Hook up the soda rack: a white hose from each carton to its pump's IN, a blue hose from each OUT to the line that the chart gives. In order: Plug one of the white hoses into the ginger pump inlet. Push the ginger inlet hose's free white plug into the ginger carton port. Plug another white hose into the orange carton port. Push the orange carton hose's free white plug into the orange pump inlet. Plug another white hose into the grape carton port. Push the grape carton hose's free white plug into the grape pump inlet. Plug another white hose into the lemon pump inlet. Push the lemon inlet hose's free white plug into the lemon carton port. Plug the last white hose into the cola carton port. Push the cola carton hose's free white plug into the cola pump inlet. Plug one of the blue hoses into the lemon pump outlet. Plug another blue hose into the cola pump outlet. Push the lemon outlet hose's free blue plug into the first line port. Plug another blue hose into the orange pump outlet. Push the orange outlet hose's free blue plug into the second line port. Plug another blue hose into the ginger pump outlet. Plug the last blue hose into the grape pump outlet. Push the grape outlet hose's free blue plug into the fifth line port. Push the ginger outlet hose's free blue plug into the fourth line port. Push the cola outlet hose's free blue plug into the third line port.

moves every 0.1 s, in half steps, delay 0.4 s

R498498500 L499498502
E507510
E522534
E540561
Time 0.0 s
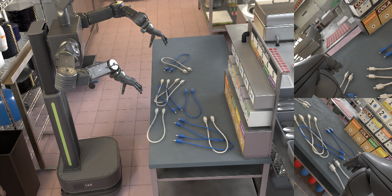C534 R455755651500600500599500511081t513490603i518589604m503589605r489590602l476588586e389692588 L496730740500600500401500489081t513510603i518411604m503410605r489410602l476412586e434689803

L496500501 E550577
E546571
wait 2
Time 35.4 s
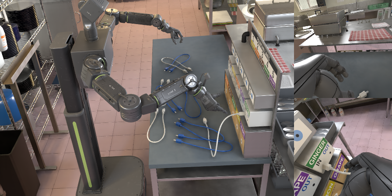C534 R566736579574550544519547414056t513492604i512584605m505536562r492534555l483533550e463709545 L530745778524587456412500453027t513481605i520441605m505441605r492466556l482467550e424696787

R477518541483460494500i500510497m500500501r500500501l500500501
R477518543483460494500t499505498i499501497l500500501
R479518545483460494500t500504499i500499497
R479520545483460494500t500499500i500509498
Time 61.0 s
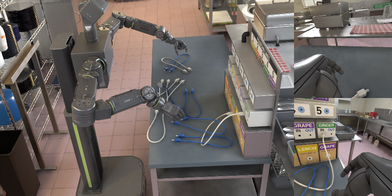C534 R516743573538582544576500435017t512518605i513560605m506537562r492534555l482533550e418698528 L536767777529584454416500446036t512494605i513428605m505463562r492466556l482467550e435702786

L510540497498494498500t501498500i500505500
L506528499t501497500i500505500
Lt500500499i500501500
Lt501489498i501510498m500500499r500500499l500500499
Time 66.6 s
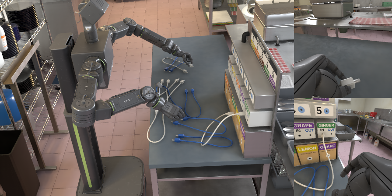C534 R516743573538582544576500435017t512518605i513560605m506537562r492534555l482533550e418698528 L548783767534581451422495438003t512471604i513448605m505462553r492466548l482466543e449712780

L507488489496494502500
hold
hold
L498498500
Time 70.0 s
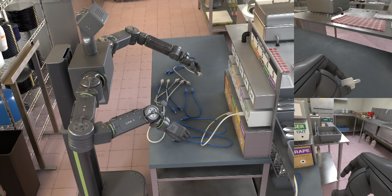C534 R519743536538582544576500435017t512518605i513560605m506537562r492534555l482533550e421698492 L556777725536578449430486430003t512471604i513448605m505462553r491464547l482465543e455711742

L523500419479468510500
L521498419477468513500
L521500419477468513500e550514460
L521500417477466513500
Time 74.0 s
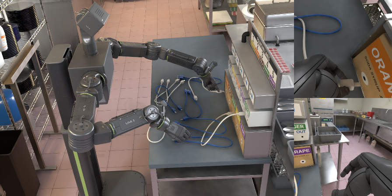C534 R519743536538582544576500435017t512518605i513560605m506537562r492534555l482533550e421698492 L580782678556564447502436423003t509470603i514448605m505462553r491464547l482465543e486723707

hold
hold
hold
hold
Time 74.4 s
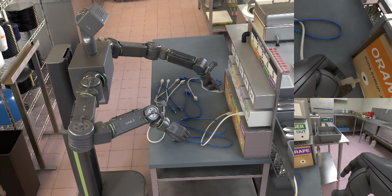C534 R519743536538582544576500435017t512518605i513560605m506537562r492534555l482533550e421698492 L580782678556564447502436423003t514470603i513447605m505462553r491464547l482465543e486723707

hold
L498498502500498500500
L500498500500492500500
L502498500500486502500
L504498500500480504500
L506496499500478504500
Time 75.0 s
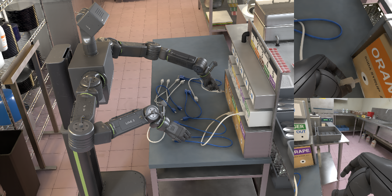C534 R519743536538582544576500435017t512518605i513560605m506537562r492534555l482533550e421698492 L580782678556564447502436423002t514470603i513447605m505462553r491464547l482465543e486723707

L506496499500476504500
L506498499500478504500
L502498498500484504500
L500498500
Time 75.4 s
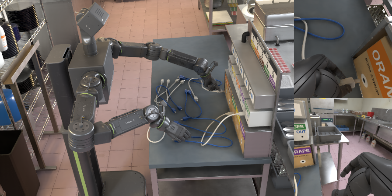C534 R519743536538582544576500435017t512518605i513560605m506537562r492534555l482533550e421698492 L581782678559565452508436424002t514469603i513447606m505462553r491464547l482465543e487723706

hold
hold
hold
hold
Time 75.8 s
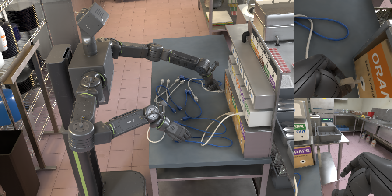C534 R519743536538582544576500435017t512518605i513560605m506537562r492534555l482533550e421698492 L582782678562566458518436425002t514469603i513447606m505462553r491464547l482465543e489722702

hold
hold
hold
hold
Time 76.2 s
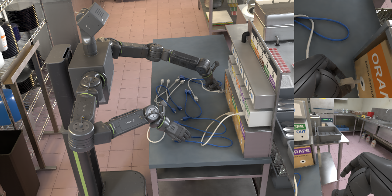C534 R519743536538582544576500435017t512518605i513560605m506537562r492534555l482533550e421698492 L582782678562567459519436425002t513469603i513447606m505462553r491464547l482465543e489722701

hold
hold
hold
hold
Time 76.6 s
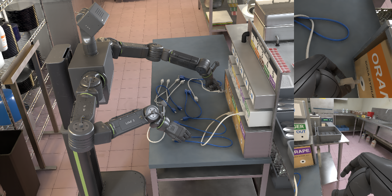C534 R519743536538582544576500435017t512518605i513560605m506537562r492534555l482533550e421698492 L582782678562567459519436425002t513469603i513447606m505462553r491464547l482465543e489722701

hold
hold
hold
hold
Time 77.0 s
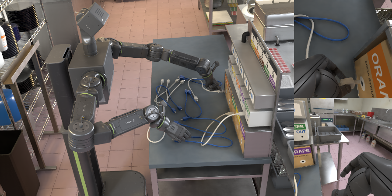C534 R519743536538582544576500435017t512518605i513560605m506537562r492534555l482533550e421698492 L582782678562567459519436425002t513469603i513447606m505462553r491464547l482465543e489722701

hold
hold
hold
hold
hold
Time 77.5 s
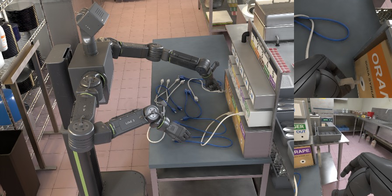C534 R519743536538582544576500435017t512518605i513560605m506537562r492534555l482533550e421698492 L582782678562567459519436425002t513469603i513447606m505462553r491464547l482465543e489722701

hold
hold
hold
hold
hold
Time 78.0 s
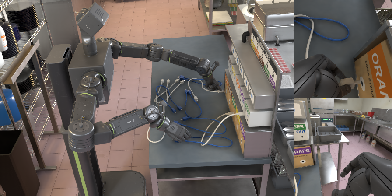C534 R519743536538582544576500435017t512518605i513560605m506537562r492534555l482533550e421698492 L582782678562567459519436425002t513469603i513447606m505462553r491464547l482465543e489722701

hold
hold
hold
hold
hold
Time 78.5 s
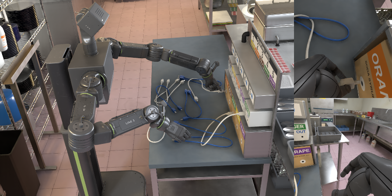C534 R519743536538582544576500435017t512518605i513560605m506537562r492534555l482533550e421698492 L582782678562567459519436425002t513469603i513447606m505462553r491464547l482465543e489722701

hold
hold
hold
hold
hold
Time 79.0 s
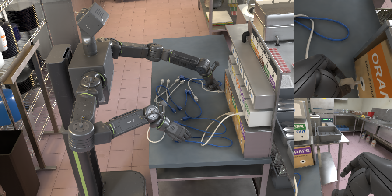C534 R519743536538582544576500435017t512518605i513560605m506537562r492534555l482533550e421698492 L582782678562567459519436425002t512469603i513447606m505462553r491464547l482465543e489722701

hold
hold
hold
hold
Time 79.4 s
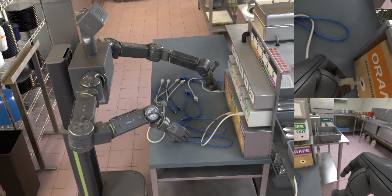C534 R519743536538582544576500435017t512518605i513560605m506537562r492534555l482533550e421698492 L582782678562567459519436425002t512469603i513447606m505462553r491464547l482465543e489722701

hold
hold
hold
hold
hold
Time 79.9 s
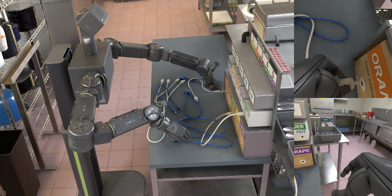C534 R519743536538582544576500435017t512518605i513560605m506537562r492534555l482533550e421698492 L582782678562567459519436425002t512469603i513447606m505462553r491464547l482465543e489722701

hold
hold
hold
hold
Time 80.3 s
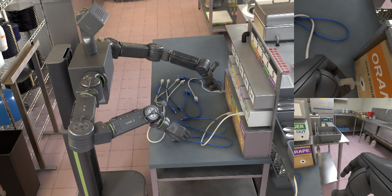C534 R519743536538582544576500435017t512518605i513560605m506537562r492534555l482533550e421698492 L582782678562567459519436425002t512469603i513447606m505462553r491464547l482465543e489722701

hold
hold
hold
hold
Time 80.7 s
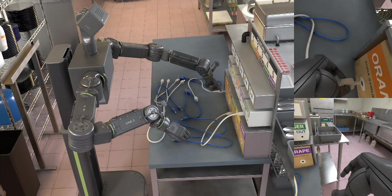C534 R519743536538582544576500435017t512518605i513560605m506537562r492534555l482533550e421698492 L582782678562567459519436425002t512469603i513446606m505462553r491464547l482465543e489722701

hold
hold
hold
hold
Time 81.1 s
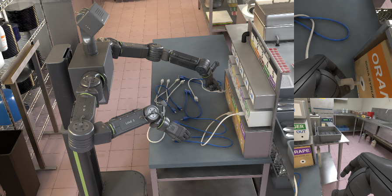C534 R519743536538582544576500435017t512518605i513560605m506537562r492534555l482533550e421698492 L582782678562567459519436425002t511469603i513446606m505462553r491464547l482465543e489722701

hold
hold
hold
hold
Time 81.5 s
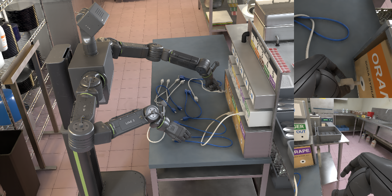C534 R519743536538582544576500435017t512518605i513560605m506537562r492534555l482533550e421698492 L582782678562567459519436425002t511469603i513446606m505462553r491464547l482465543e489722701

hold
hold
hold
L498498500500498498500
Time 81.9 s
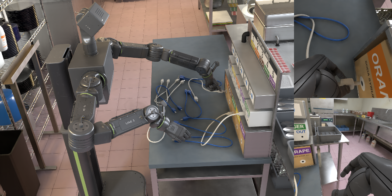C534 R519743536538582544576500435017t512518605i513560605m506537562r492534555l482533550e421698492 L582782678562567459519436425002t511469603i513446606m505462553r491464547l482465543e489722701

L498500500500498496500
L496500498
L496500500500498496500
L498498500
L500498500
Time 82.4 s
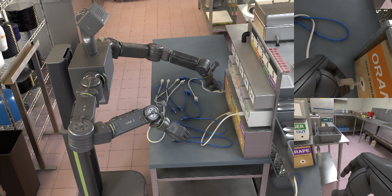C534 R519743536538582544576500435017t512518605i513560605m506537562r492534555l482533550e421698492 L582782678562567459519436425002t511469603i513446606m505462553r491464547l482465543e489722701

L502498500
L504498502
L506496501
L506496501
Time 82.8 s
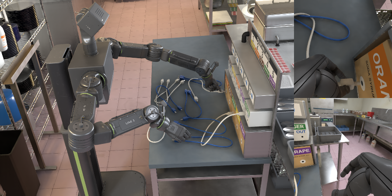C534 R519743536538582544576500435017t512518605i513560605m506537562r492534555l482533550e421698492 L582782678564565460518436425002t510469603i513446606m505462553r491464547l482465543e489723702

L504496502
L504498502
L502498502
hold
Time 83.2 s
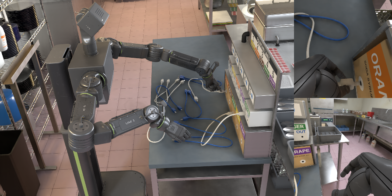C534 R519743536538582544576500435017t512518605i513560605m506537562r492534555l482533550e421698492 L583782678564565460518436425002t510469603i513446606m505462553r491464547l482465543e489723701

hold
hold
L500500500
L504500500
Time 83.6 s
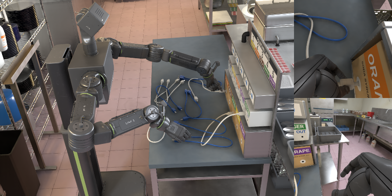C534 R519743536538582544576500435017t512518605i513560605m506537562r492534555l482533550e421698492 L584782678564565460518436425002t510469603i513446606m505462553r491464547l482465543e490722699

L506500499
L506500501
L508502501
L508500499
L508500499
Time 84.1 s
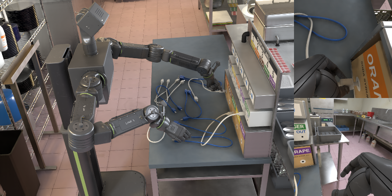C534 R519743536538582544576500435017t512518605i513560605m506537562r492534555l482533550e421698492 L584782678564565460518436425002t509468603i513446606m505462553r491464547l482465543e490722699

L508498497
L510500499t510466479i510543472
L512500497
L514500496
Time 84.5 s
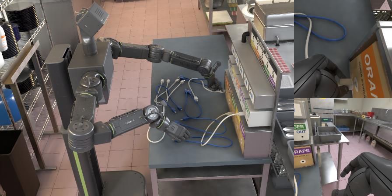C534 R519743536538582544576500435017t512518605i513560605m506537562r492534555l482533550e421698492 L586782678564565460518436425001t508468602i513446606m505462553r491464547l482465543e491722697

L514502498
L516502498
L516502498t514470481i511545470
L516502498
